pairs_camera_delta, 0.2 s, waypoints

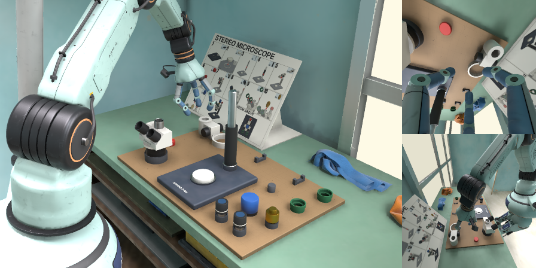R -8 -84 1435, 25 89 37, 84 -39 37, 59, tips 0 -38 147, 33 19 147, -33 19 147. Base. Camera 701, 1 -90 -44

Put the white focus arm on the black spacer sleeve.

position x=+8 y=+6 z=+41 rotation rx=-0.4 ry=-17.9 rz=-1.1 grip=+2 thumb thumb_x=+0 thumb_y=+0 thumb_z=+0 index index_x=+1 index_y=+1 index_z=+0 middle middle_x=+0 middle_y=+0 middle_z=+0
